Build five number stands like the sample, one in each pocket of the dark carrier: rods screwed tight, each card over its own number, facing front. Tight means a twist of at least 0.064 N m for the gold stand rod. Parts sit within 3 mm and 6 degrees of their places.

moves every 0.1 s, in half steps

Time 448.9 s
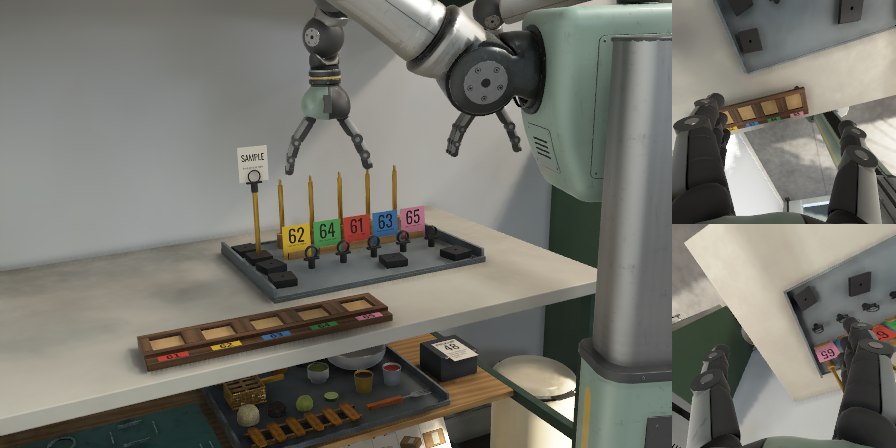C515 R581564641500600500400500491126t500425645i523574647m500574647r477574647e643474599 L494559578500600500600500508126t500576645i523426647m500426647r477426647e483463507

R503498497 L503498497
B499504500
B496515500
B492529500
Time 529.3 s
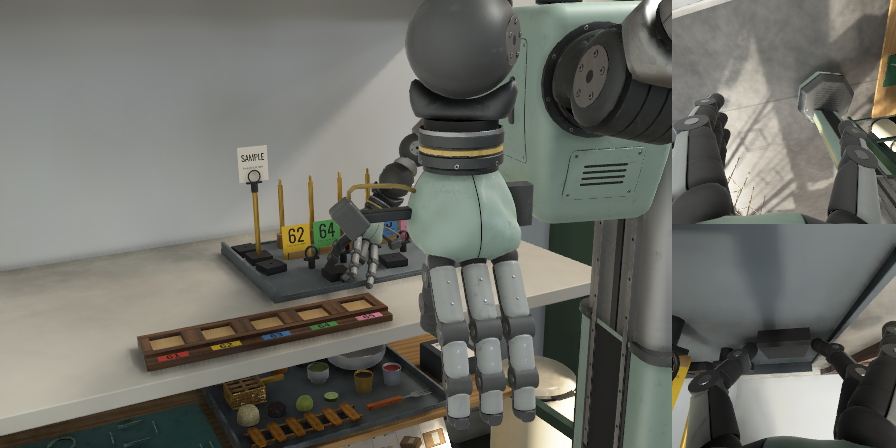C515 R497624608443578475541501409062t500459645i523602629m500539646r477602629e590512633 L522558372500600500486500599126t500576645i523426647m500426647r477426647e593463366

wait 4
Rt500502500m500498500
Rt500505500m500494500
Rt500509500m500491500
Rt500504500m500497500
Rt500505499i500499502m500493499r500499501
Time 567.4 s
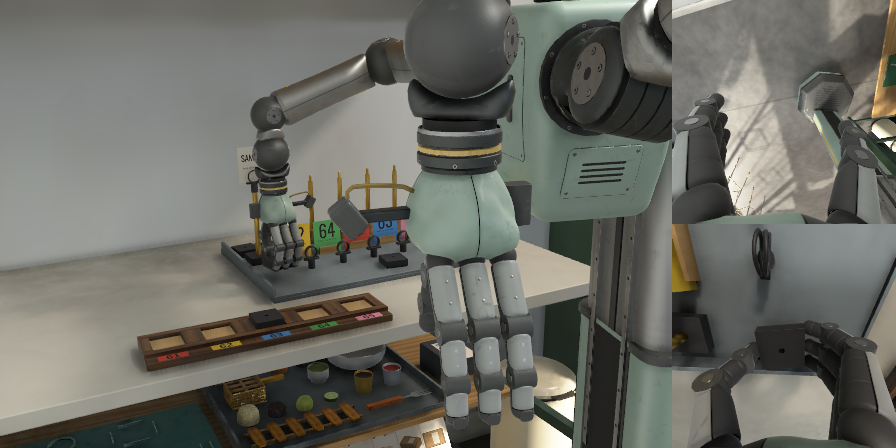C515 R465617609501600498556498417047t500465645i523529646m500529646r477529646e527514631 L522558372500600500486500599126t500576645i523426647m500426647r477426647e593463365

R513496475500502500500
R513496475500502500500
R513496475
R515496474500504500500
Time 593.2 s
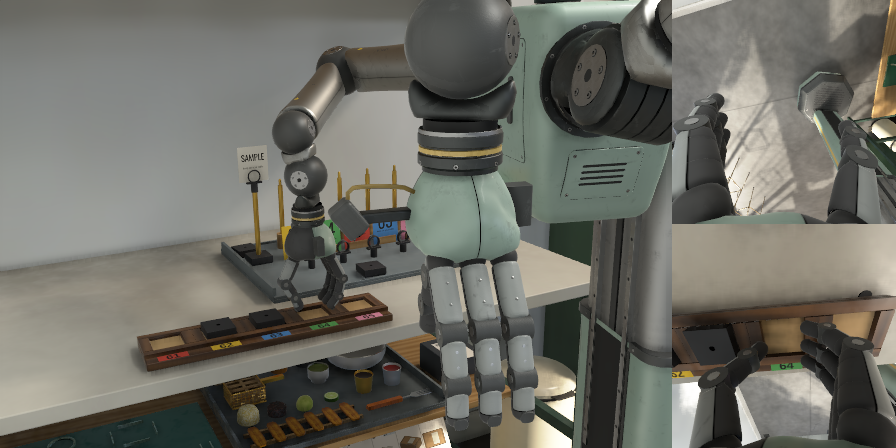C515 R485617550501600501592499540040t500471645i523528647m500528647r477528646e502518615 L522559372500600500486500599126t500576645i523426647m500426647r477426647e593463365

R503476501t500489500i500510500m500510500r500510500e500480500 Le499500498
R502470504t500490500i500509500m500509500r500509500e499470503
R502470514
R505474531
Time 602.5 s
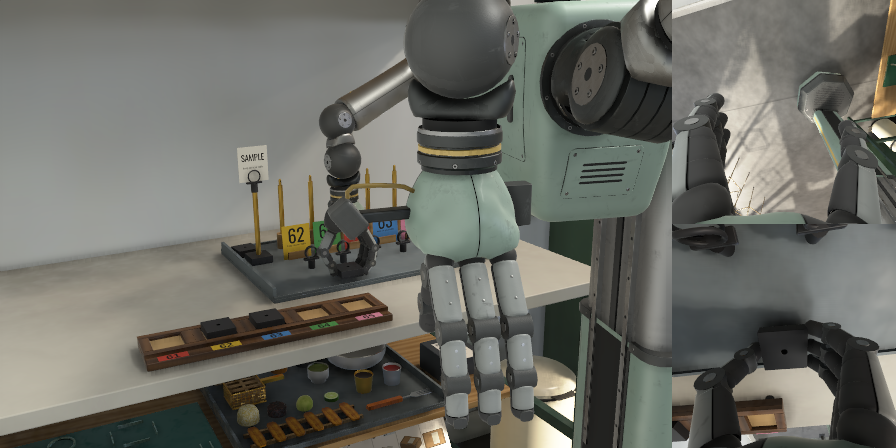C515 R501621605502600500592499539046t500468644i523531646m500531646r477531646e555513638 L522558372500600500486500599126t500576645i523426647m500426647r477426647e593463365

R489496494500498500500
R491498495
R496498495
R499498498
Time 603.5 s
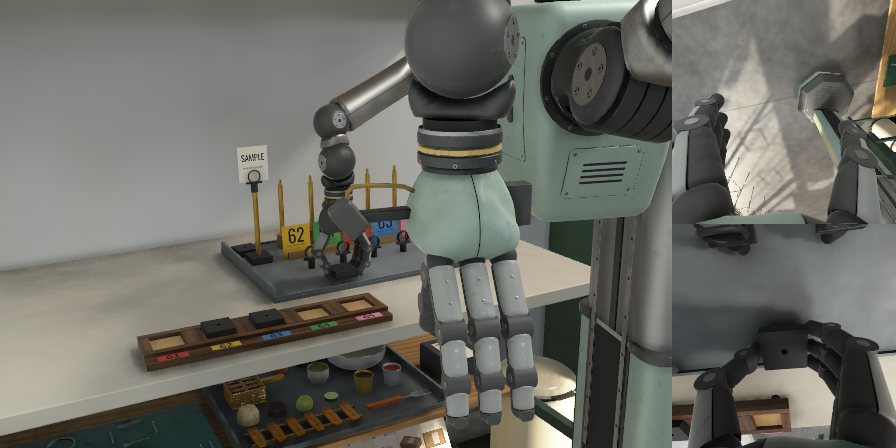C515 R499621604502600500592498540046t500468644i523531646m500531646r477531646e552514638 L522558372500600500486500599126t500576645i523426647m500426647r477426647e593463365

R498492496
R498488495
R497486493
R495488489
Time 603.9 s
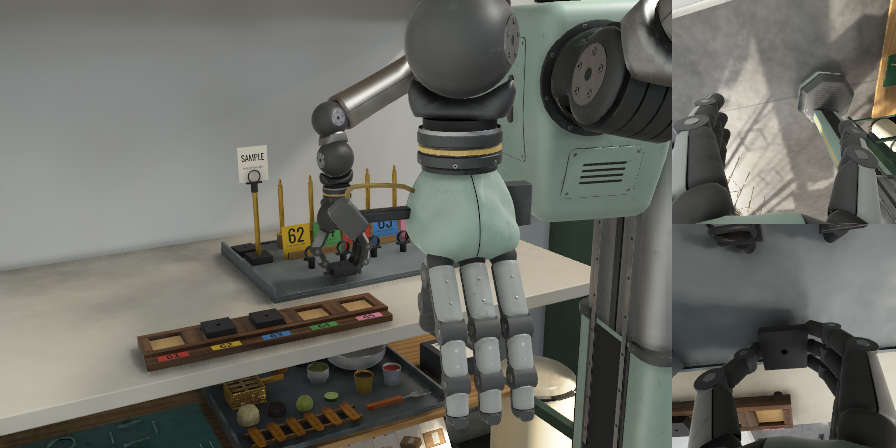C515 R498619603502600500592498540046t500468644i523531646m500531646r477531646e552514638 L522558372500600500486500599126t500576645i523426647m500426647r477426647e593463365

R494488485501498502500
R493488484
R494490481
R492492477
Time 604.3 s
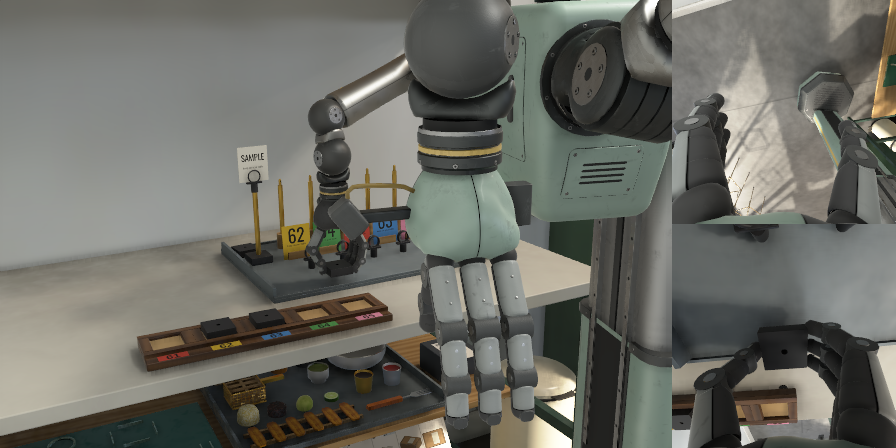C515 R496618599501600501591499541046t500468644i523531646m500531646r477531646e549515637 L522558372500600500486500599126t500576645i523426647m500426647r477426647e593463365

R491494474
R490496472
R490496472
R490494472
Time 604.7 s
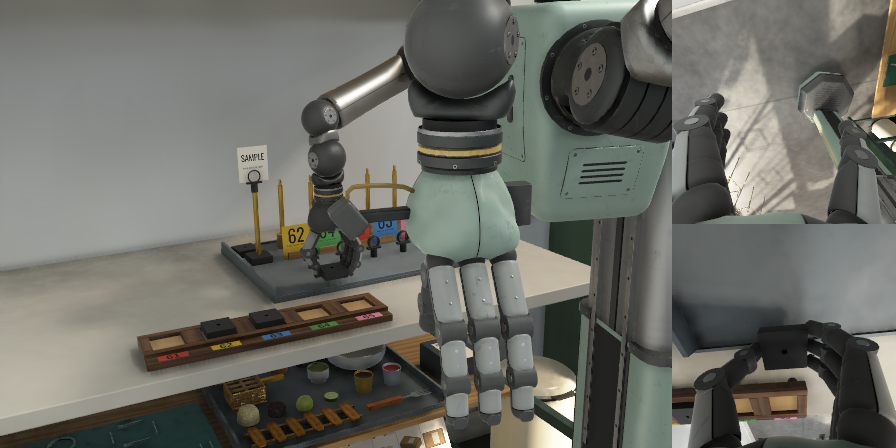C515 R493617593501600501591499541046t500468644i523531646m500531646r477531646e544516636 L522558372500600500486500599126t500576645i523426647m500426647r477426647e593463365

R492494471
R493494470
R493496470
R495496469
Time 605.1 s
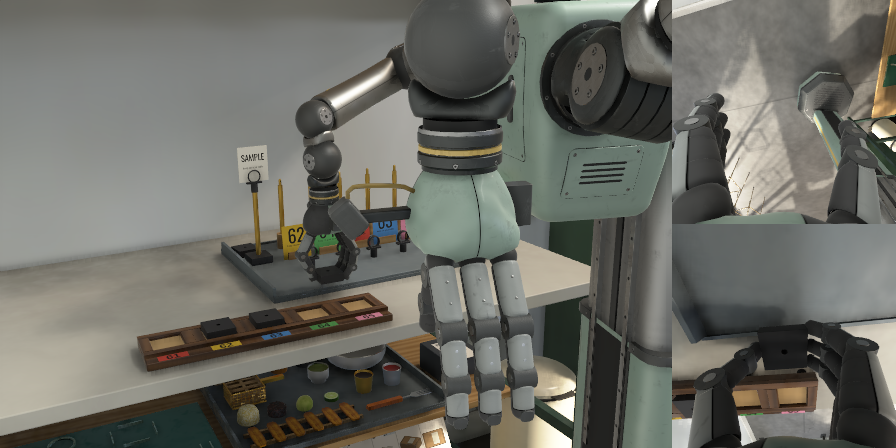C515 R491617587501600501591499541046t500468644i523531646m500531646r477531646e538517635 L522558372500600500486500599126t500576645i523426647m500426647r477426647e593463365

R495496469
R495496469
R495498469
R496498471
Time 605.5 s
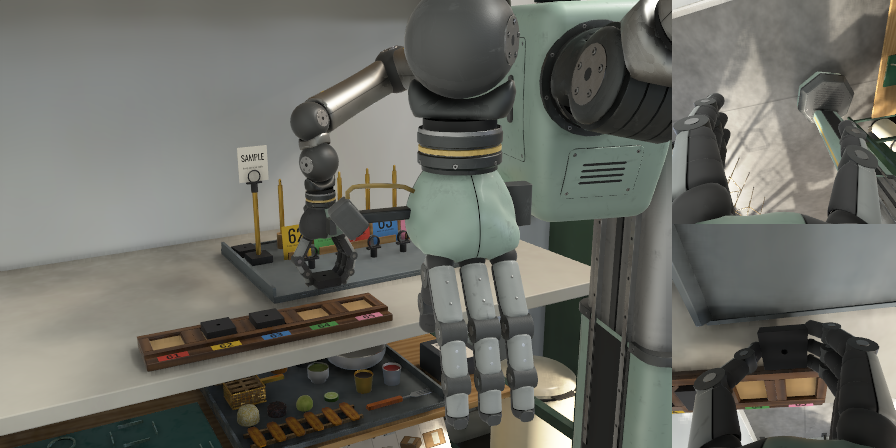C515 R490617580501600501591499541046t500468644i523531646m500531646r477531646e532519633 L522558372500600500486500599126t500576645i523426647m500426647r477426647e593463365

R498498470
R497496469e468500488
R497496469
R495496469
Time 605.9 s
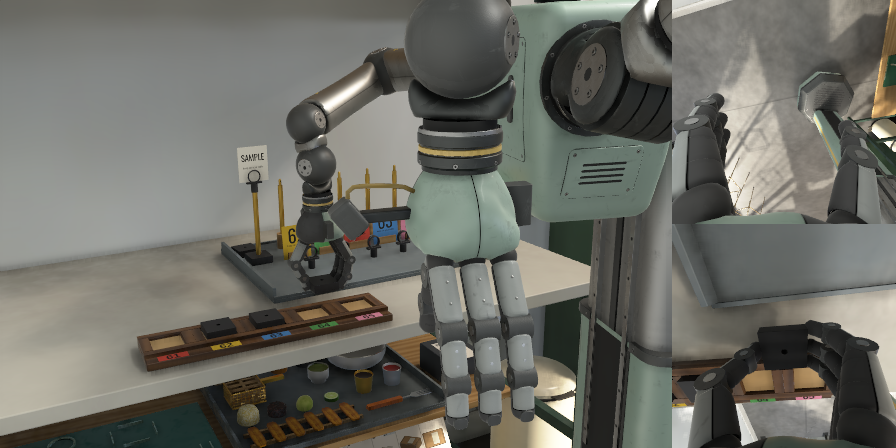C515 R489617574501600501591499541046t500468644i523531646m500531646r477531646e525520630 L522559372500600500486500599126t500576645i523426647m500426647r477426647e593463365

R498498470
R498496470
R497496469
R497498469
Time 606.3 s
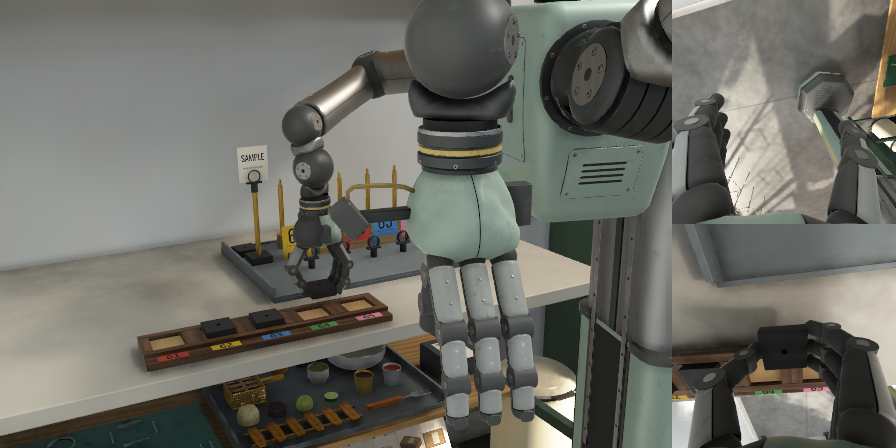C515 R487617567501600501591499541046t500468644i523531646m500531646r477531646e519521627 L522558372500600500486500599126t500576645i523426647m500426647r477426647e593463365

R496498471
R496498471
R497498469
R498500470e469498479
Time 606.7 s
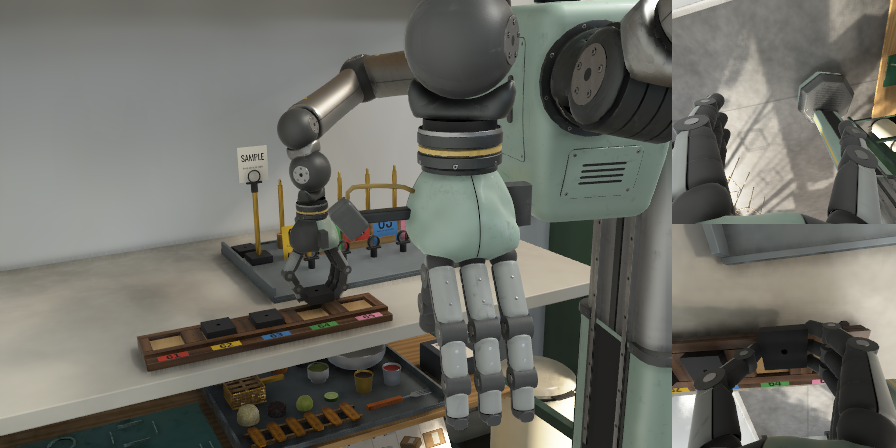C515 R486618560501600501591499541046t500468644i523531646m500531646r477531646e513523623 L522559372500600500486500599126t500576645i523426647m500426647r477426647e593463365

R498498470
R496496471e469490479
R498496475
R498496477e477492482
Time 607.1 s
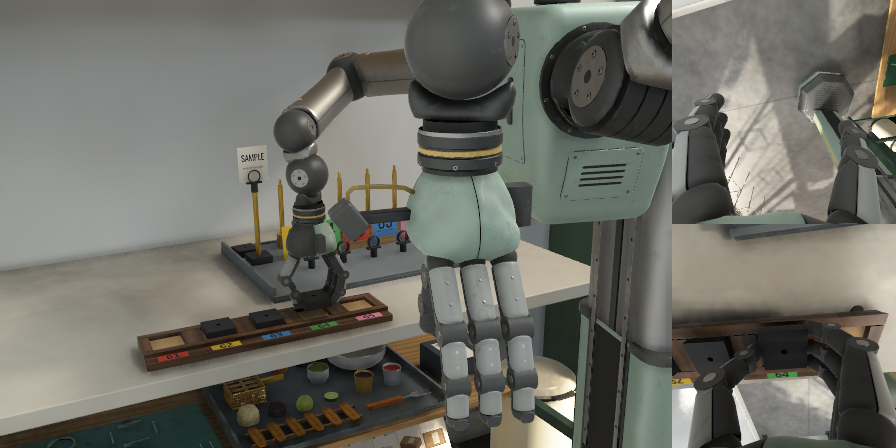C515 R485618555501600501591499541046t500468644i523531646m500531646r477531646e507521619 L522559372500600500486500599126t500576645i523426647m500426647r477426647e593463365

R501498482e480488485
R500498485
R500498489
R499498492
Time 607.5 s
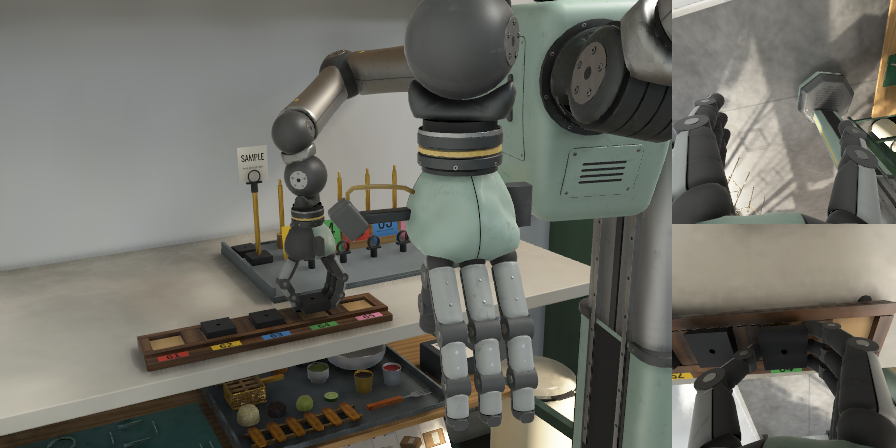C515 R485618551501600501591499541046t500468644i523531646m500531646r477531646e503520616 L522559372500600501486500599126t500576645i523426647m500426647r477426647e593463365

R500498496
R501498497
R502496499
hold
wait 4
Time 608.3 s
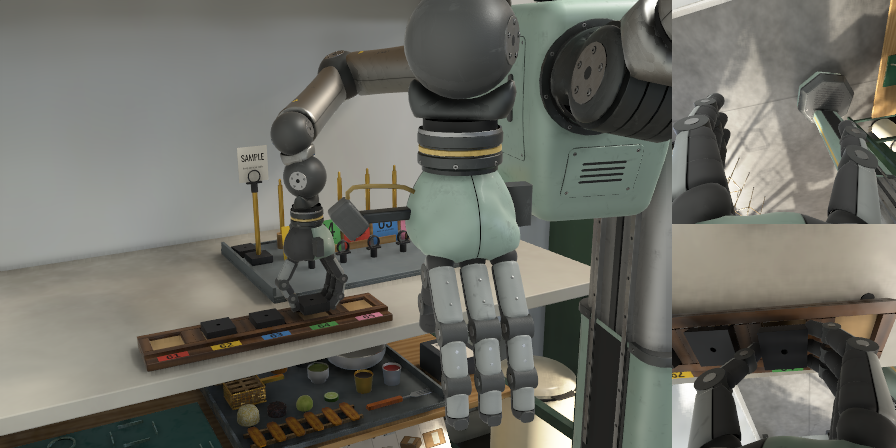C515 R484618551501600501591499541046t500468644i523531646m500531646r477531646e502520615 L522559372500600500486500599126t500576645i523426647m500426647r477426647e593463365

R503498501498500501500
R504500500
R505504502497502499500
R504504500
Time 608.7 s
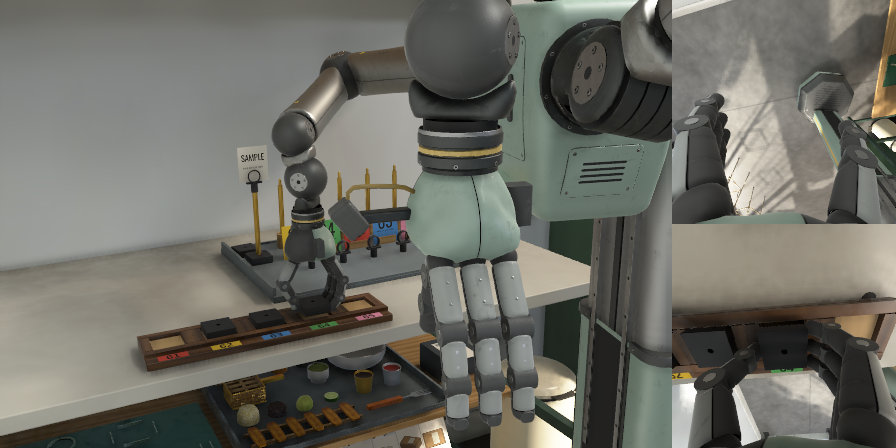C515 R485619551501600499592499540046t500468644i523531646m500531646r477531646e503520616 L522559372500600500486500599126t500576645i523426647m500426647r477426647e593463365

R503504501
R502502499
R502500499
R502500499
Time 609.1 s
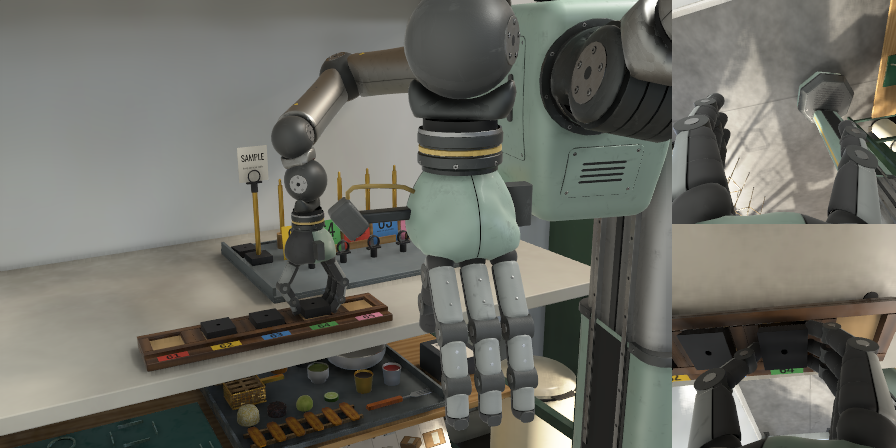C515 R485620551501600499592499540046t500468644i523531646m500531646r477531646e503521616 L522559372500600500486500599126t500576645i523426647m500426647r477426647e593463365

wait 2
R503502501t500517496i500490498m500490498r500490498
Rt500501500i500499500m500499500r500499500
Rt500499500i500501500m500501500r500501500
hold
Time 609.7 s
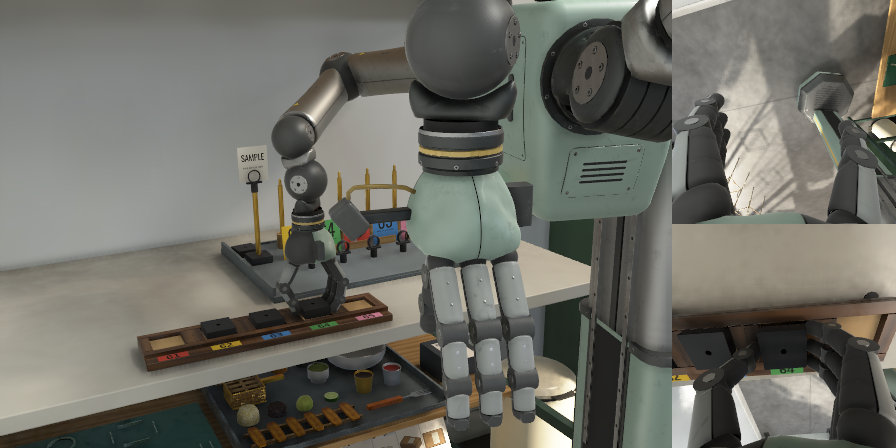C515 R485620551501600499592499540049t500466645i523532646m500532646r477532646e503521616 L522559372500600500486500599126t500576645i523426647m500426647r477426647e593463365

R503502501t500500499i500501500m500501500r500501500
Ri500502500m500501500r500501500
Rt500496500i500506500m500505500r500505500
Rt500494500i500507500m500507500r500507500
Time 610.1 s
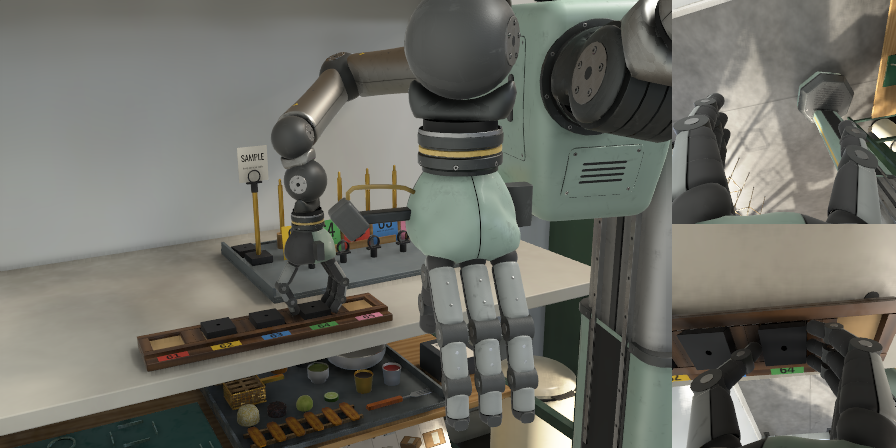C515 R485620551501600499592499540053t500464644i523535646m500535646r477535646e503521616 L522559372500600501486500599126t500576645i523426647m500426647r477426647e593463365

Rt500494501i500508501m500508500r500507500
Rt500497501r500505500
Rm500505500
Ri500505500m500499500r500499500
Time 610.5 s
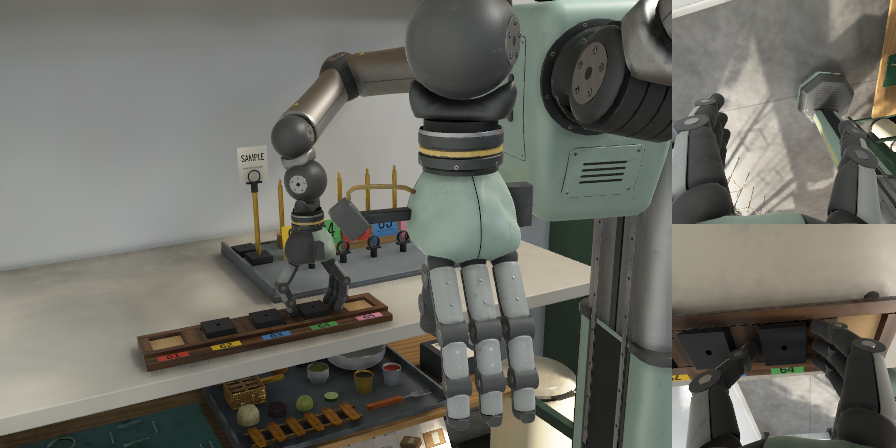C515 R485620550501600499592499540063t500460645i523538647m500542646r477541646e503521616 L522559372500600501486500599126t500576645i523426647m500426647r477426647e593463365

Rr500498500
Rm500497500
Rt500499500r500498500
Ri500501501
Ri500500501
R503498501i500499501e497494497 L503494501
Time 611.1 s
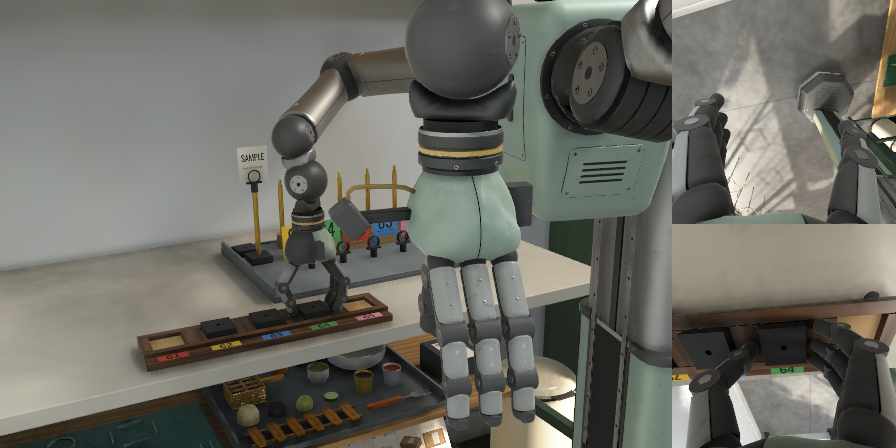C515 R485620551501600499592499540061t500460645i523541647m500539646r477539646e503521616 L522559372500600500486500599126t500576645i523426647m500426647r477426647e593463365

R503486501e497480499 L503482501e498488501
R503468501i500499500e500466500 L503466501e497470499
R503452503i500498500e500454500 L503452501e497456499
R503444503e500450500 L503444503e499450503
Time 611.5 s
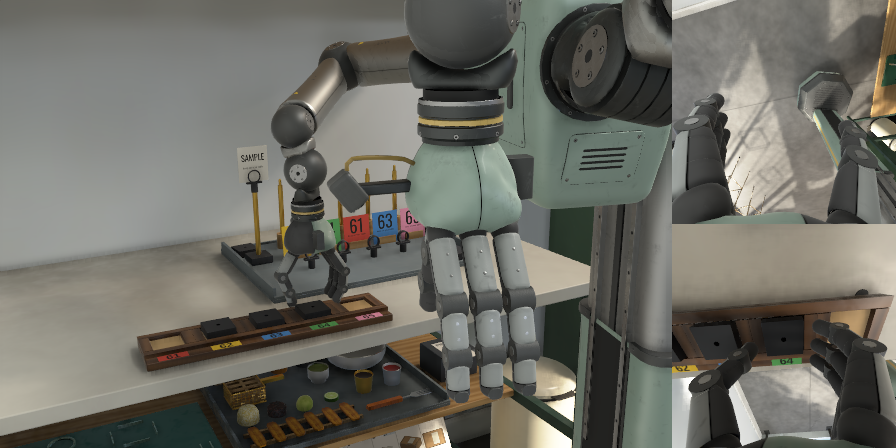C515 R485613550501600499592499540061t500460645i523540647m500539646r477539646e503514616 L522552371500600500486500599126t500576645i523426647m500426647r477426647e593457365

R503448501e500454500 L503448503e499454503
R500456500e499458498 L501456502e496458500
R500460500e499460498 L500458500e496458500
R501464502e499462498 L502464499e495462498
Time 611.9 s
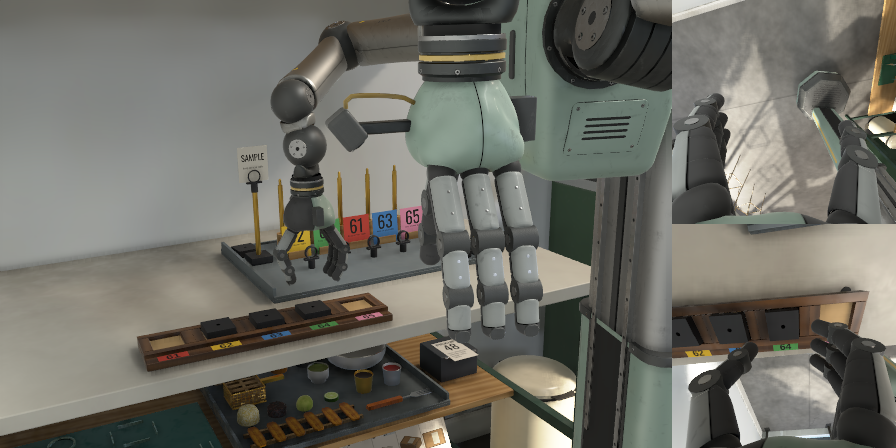C515 R485603551501600499592499540061t500460645i523539647m500539646r477539646e503505616 L522542372500600500486500599126t500576645i523426647m500426647r477426647e593448366

R501474502e497468497 L503474501e495468493
hold
R503498501
hold
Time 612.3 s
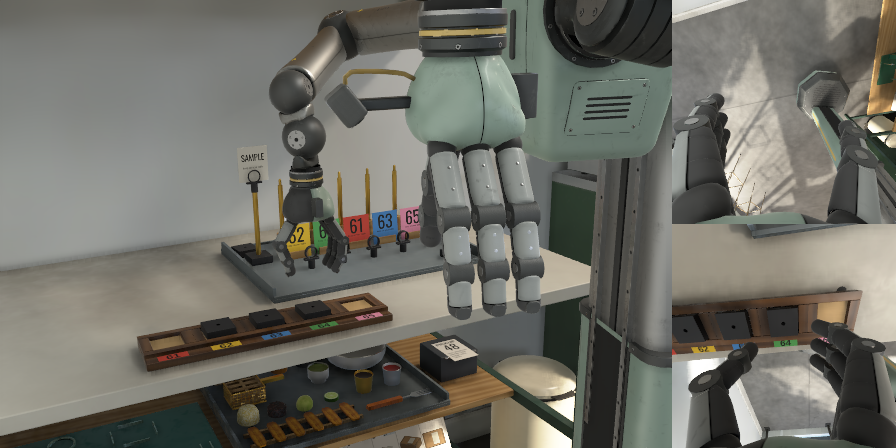C515 R485600551501600499592499540061t500460645i523539647m500539646r477538646e503501616 L522539372500600501486499599126t500576645i523426647m500426647r477426647e593444365

hold
L503496501
Rt500502500i500497499m500498500r500498500
R502496505501502502500t500506500i500494499m500494500r500494500
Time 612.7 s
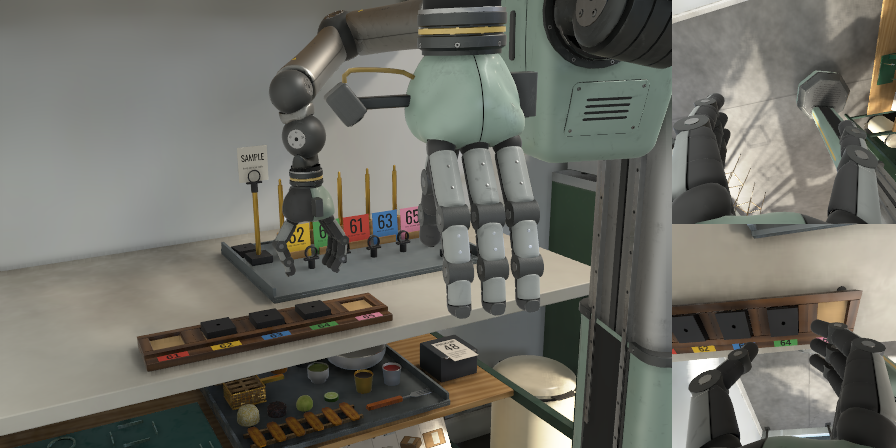C515 R485600551501600499592499540060t500460645i523538647m500538646r477538646e503501616 L522539372500600500486500599126t500576645i523426647m500426647r477426647e593444365

R503494512501504502500t500509500i500491500m500491500r500491500
R503492521500508500500t500511500i500489500m500489500r500489500
R503488531500514500500t500502500i500499500m500499500r500499500
R503484540500520500500t500511497i500495499m500495499r500495499
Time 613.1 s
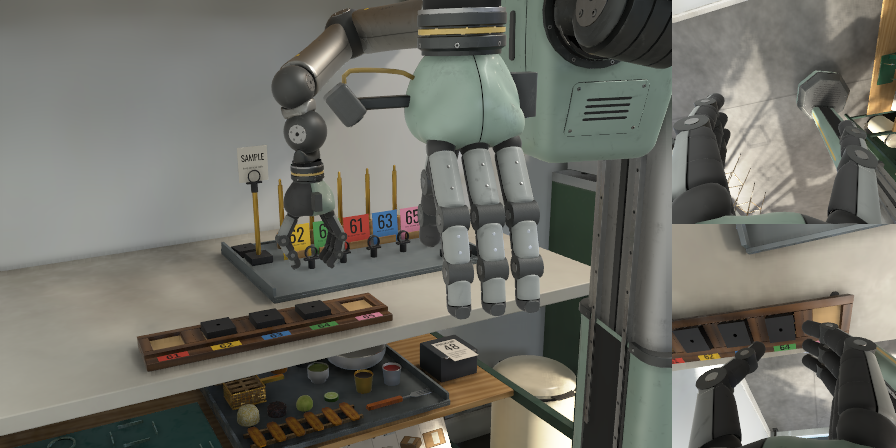C515 R485598556501600499595499533044t500469645i523530647m500530646r477530647e507500619 L522539371500600501486500599126t500576645i523426647m500426647r477426647e593444365

R502480549500524500500t500502500i500498500m500498500r500498500
R502478558500528500500t500505500i500495500m500496500r500495500
R502476565500532500500i500496501m500496501r500496501
R505474570500534500500t500507499i500497500m500497500r500497500
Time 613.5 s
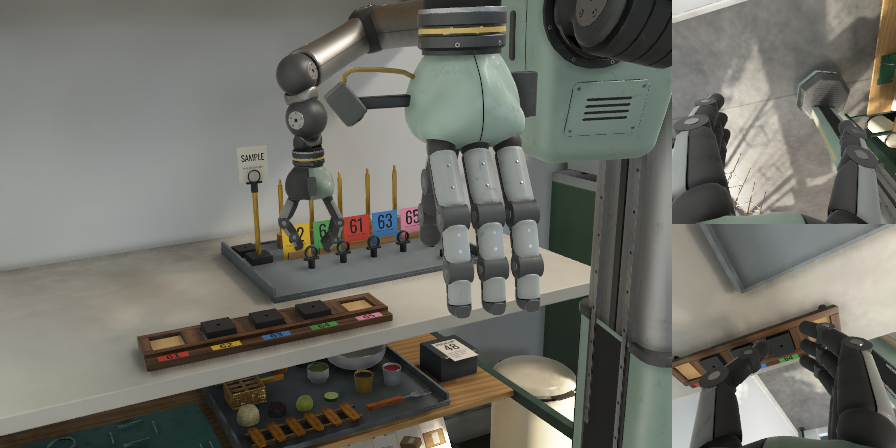C515 R485593569501600499599499511034t500474645i523525647m500526647r477525647e518498627 L522539372500600501486500599126t500576645i523426647m500426647r477426647e593444365

R507472571501534502500t500499500i500499500m500500501r500499500
R507472571501534502500t500499501m500499500
R505472570500534500500t500499501i500499500
R503472571500534500500
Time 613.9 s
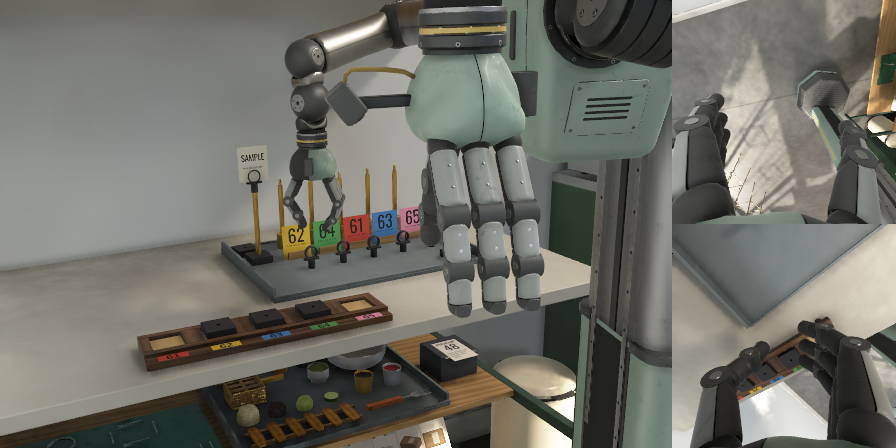C515 R486587584500600499599500485033t500474645i523524647m500525647r477524647e533496634 L522538372500600500486500599126t500576645i523426647m500426647r477426647e593444365

R501472572502534499500r500499500
R499474568502534499500m500499500
R499474566501534502500
R497478563501532502500
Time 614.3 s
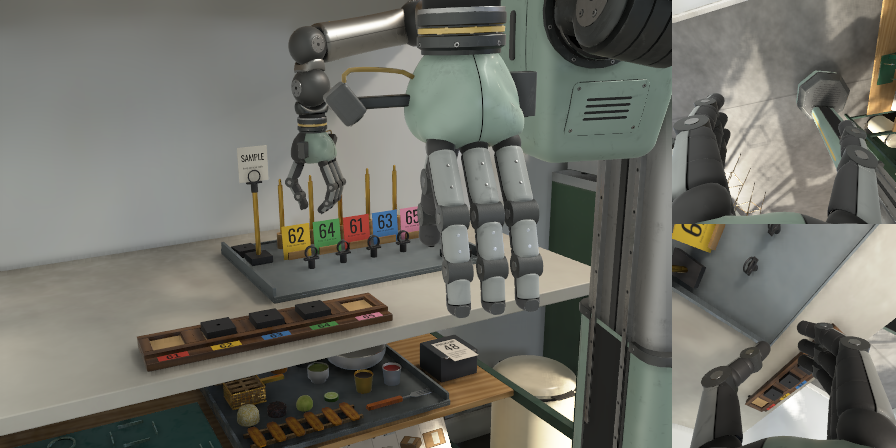C515 R486582599499600499592501461032t500475645i523524647m500524647r477524647e545495637 L522538372500600500486500599126t500576645i523426647m500426647r477426647e593444365

R496480561502532499500
R493482558500532500500e517486504 Le497500499
R491482559500534500500
R488484562502536499500
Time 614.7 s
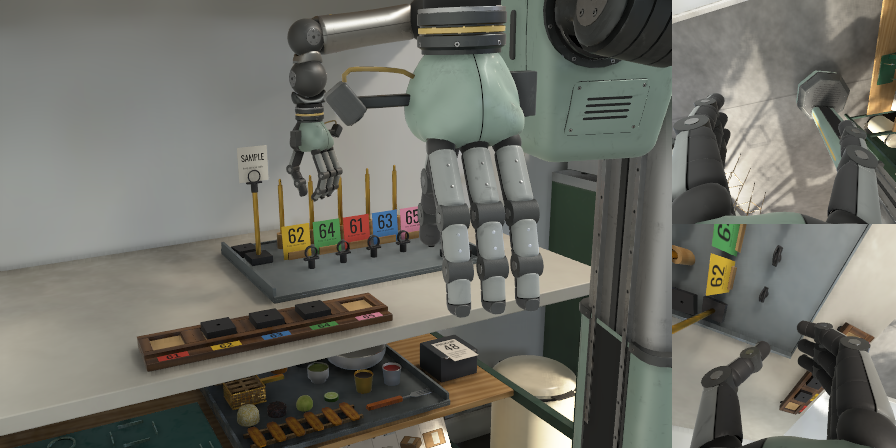C515 R484578612500600499579500439031t500475645i523524647m500524647r477523647e550493637 L522538372500600500486500599126t500576645i523426647m500426647r477426647e593444365

R485484561500534500500e504486500 Le500500500
R486484558501534502500
R489486559500534500500e501486497
R485484559501534502500
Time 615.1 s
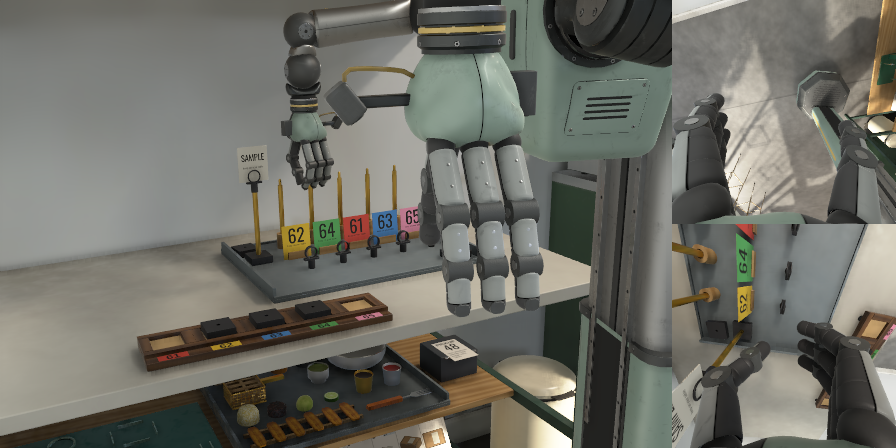C515 R481575625499600499561500421031t500475645i523524647m500524647r477523647e551491638 L522538372500600500486500599126t500576645i523426647m500426647r477426647e593443365

R487488560502534499500e492490497
R484490562500532500500
R481492561500526500500e483492496 Le498500501
R481492552503516501500
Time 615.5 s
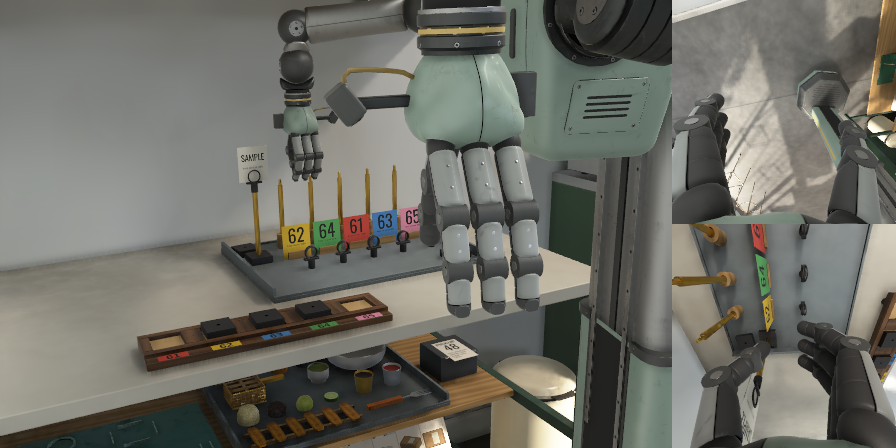C515 R477574638499600499543500410031t500475645i523524647m500524647r477523647e548489637 L522539372500600500486500599126t500576645i523426647m500426647r477426647e593443365

R485494540e481494495 Le499500503
R485494531
R489496529500498500500e481496495 Le498498501
R486494528e481494495 Le500498500
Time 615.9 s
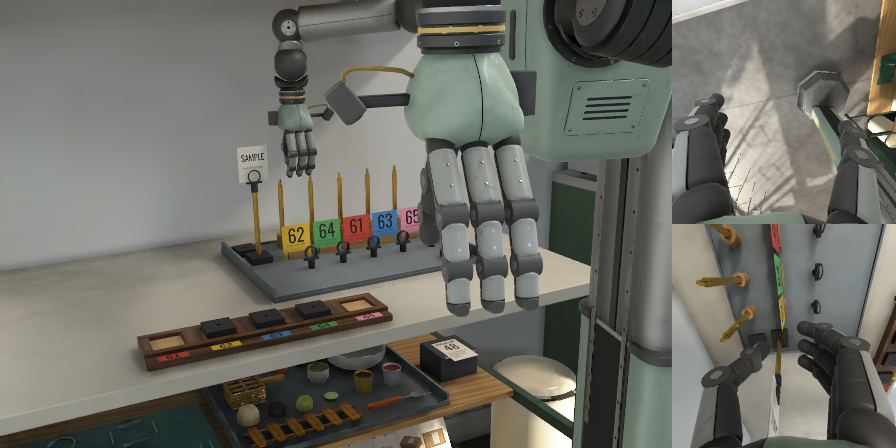C515 R473573645499600500542500409031t500475645i523524647m500524647r477523647e544489636 L522538372500600500486500599126t500576645i523426647m500426647r477426647e593443365

R488498527e481498495
R488500523e481502495 Le497498499
R491500524e485496496
R493500523
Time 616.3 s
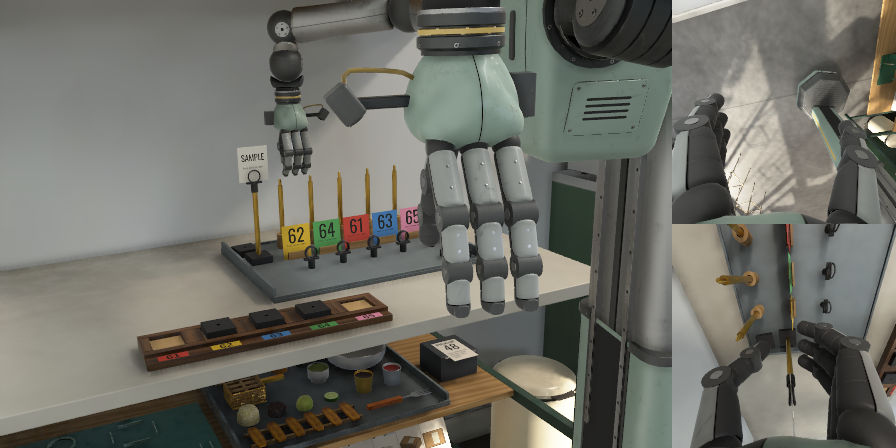C515 R471574650500600500542500409031t500475645i523524647m500524647r477523647e540488636 L522539372500600500486500599126t500576645i523426647m500426647r477426647e593443365

R490496522e480482494
R489498520
R487502525
R480502539e452448475
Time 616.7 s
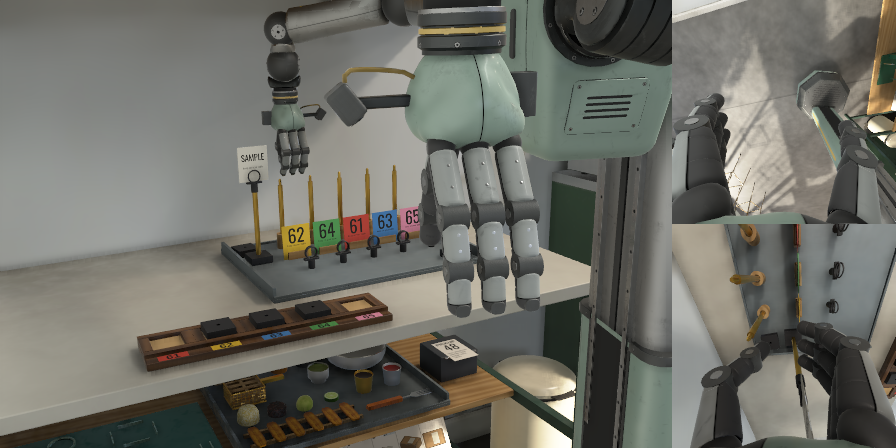C515 R469574653499600500542500409031t500475645i523524647m500524647r477523647e537484634 L522538372500600500486500599126t500576645i523426647m500426647r477426647e593443365

R499496498
R502498499500500500500
R502496499
hold
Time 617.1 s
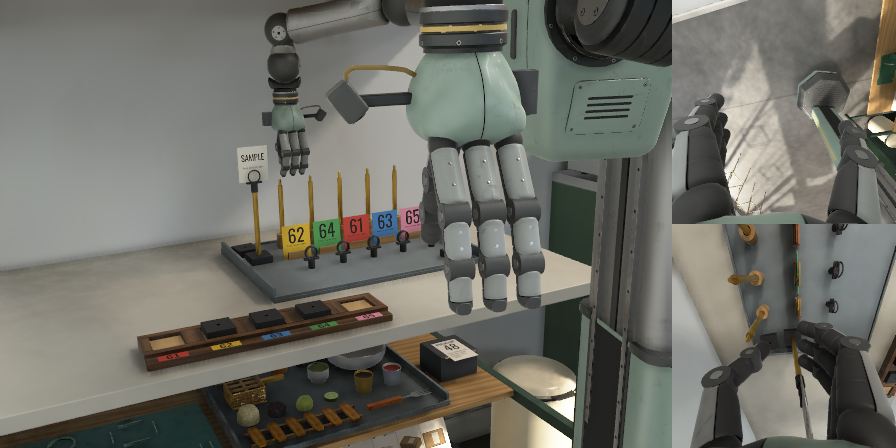C515 R469574653500600499542499409031t500475645i523524647m500524647r477523647e537484634 L522538372500600500486500599126t500576645i523426647m500426647r477426647e593443365

hold
R501498497500500500500e500504500
hold
Re501516502
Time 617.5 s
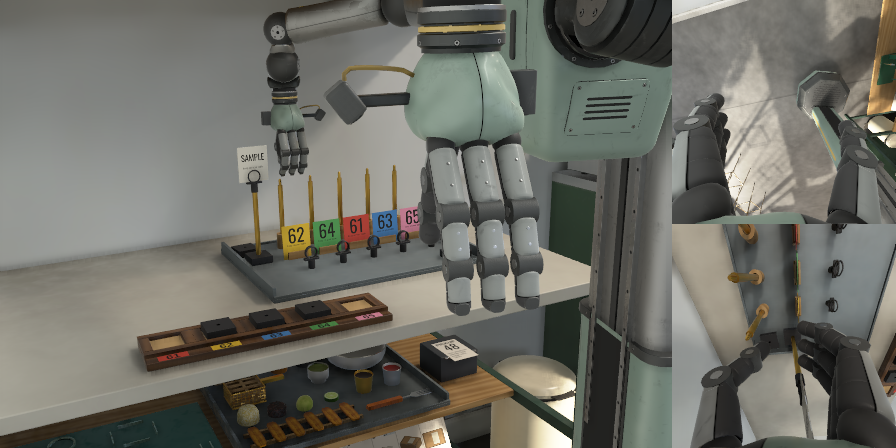C515 R469574653500600499542499409031t500475645i523524647m500524647r477523647e537485634 L522538372500600500486500599126t500576645i523426647m500426647r477426647e593443365

hold
hold
hold
hold
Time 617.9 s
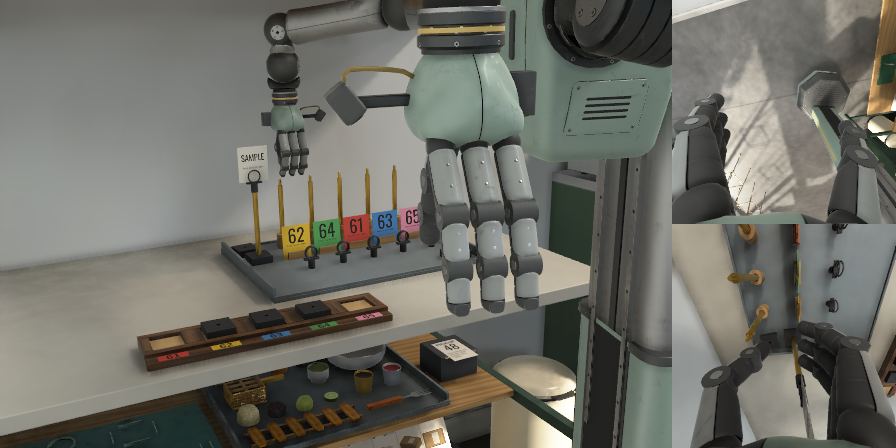C515 R469575653500600499542499409031t500475645i523524647m500524647r477523647e537487635 L522538372500600500486500599126t500576645i523426647m500426647r477426647e593443365

R504496498
hold
R502496499
R500494504
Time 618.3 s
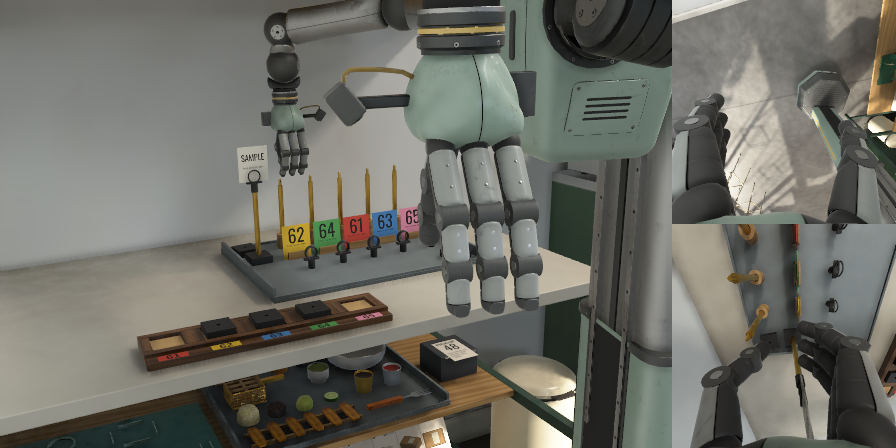C515 R469574653500600499542499409031t500475645i523524647m500524647r477523647e537487634 L522538372500600500486500599126t500576645i523426647m500426647r477426647e593443365

R497492508e489474494
R498492510
R497490512
R498496501
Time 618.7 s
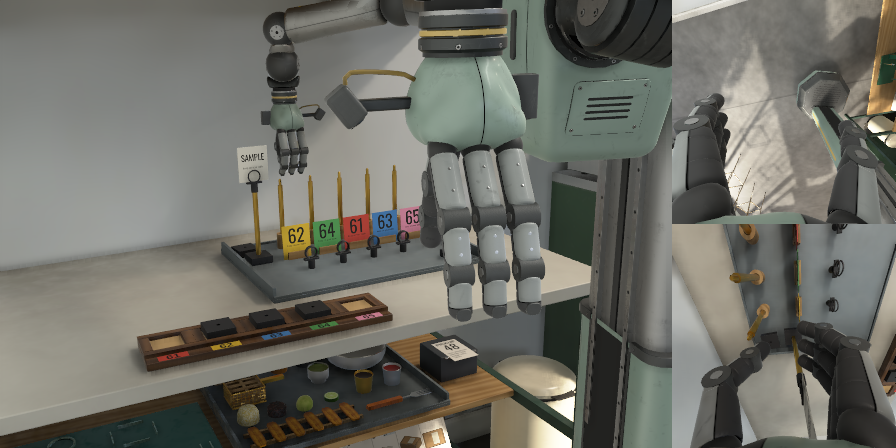C515 R469574654500600498542499409031t500475645i523524647m500524647r477523647e536485634 L522539371500600501486499599126t500576645i523426647m500426647r477426647e593443365

hold
R500498504
hold
hold
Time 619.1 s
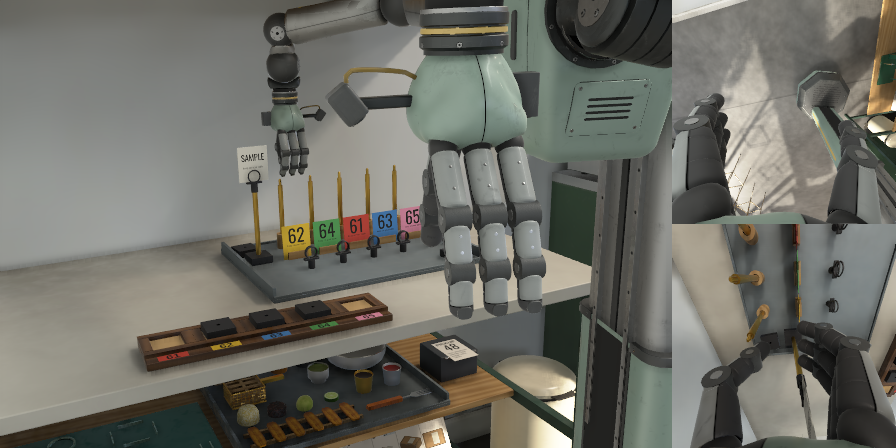C515 R469574654500600498542498409031t500475645i523524647m500524647r477523647e536485634 L522539371500600501486499599126t500576645i523426647m500426647r477426647e593443365

R501500502500500500500
hold
hold
R501504506500500500500 L501496508
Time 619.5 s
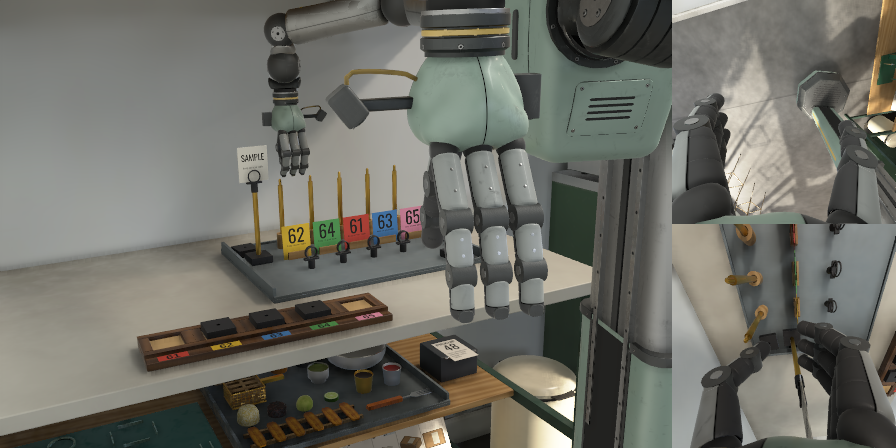C515 R469575653500600498541498409031t500475645i523524647m500524647r477523647e536485634 L522539371500600501486499599126t500576645i523426647m500426647r477426647e593443365

hold
R499500507500500500500
R499500507
hold
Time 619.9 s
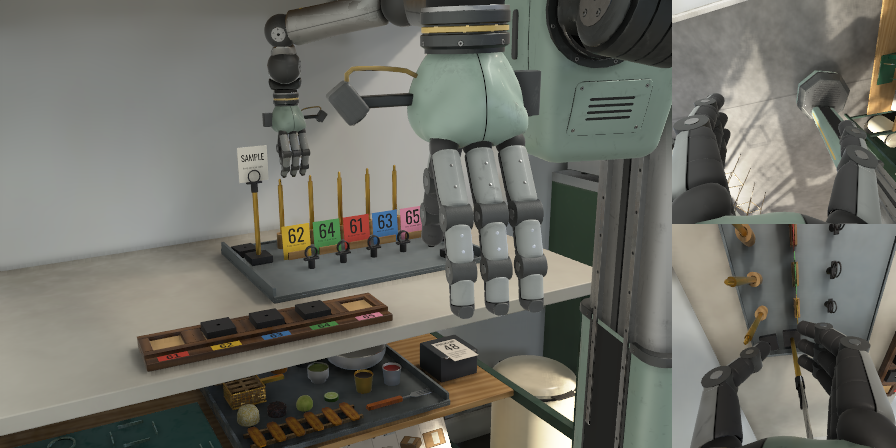C515 R470575653500600498541498409031t500475645i523524647m500524647r477523647e536485634 L522538371500600501486499599126t500576645i523426647m500426647r477426647e593443365

R502502504500500500500 L499498507
R505502498 L498498514504498500500
R510506493e516516506 L500498524509498500500
R517508490e520522506 L500496535514496502500
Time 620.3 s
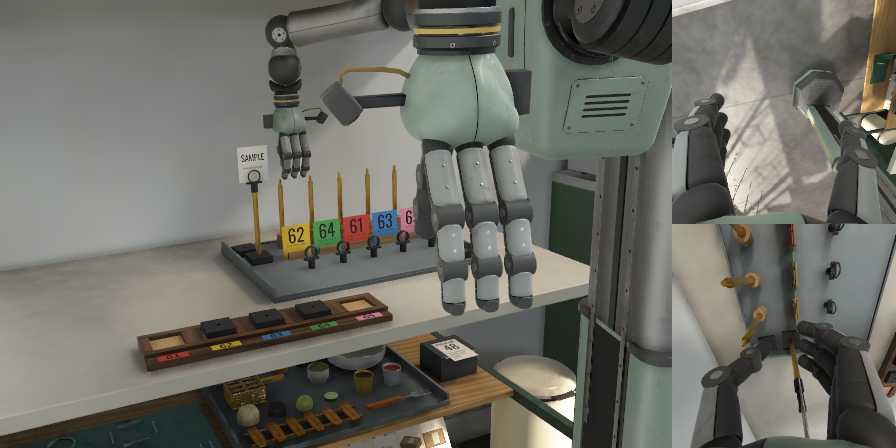C515 R470576653500600498541498409031t500475645i523524647m500524647r477523647e538487635 L521538375500600505485495599126t500576645i523426647m500426647r477426647e593443365

R516500478e518522505 L499494538517496504500e504510494
R512498468503498501500e514496502 L497492543524494505500e513530490
R514498468 L492490547530492504500
R521498473 L491486550533492505500
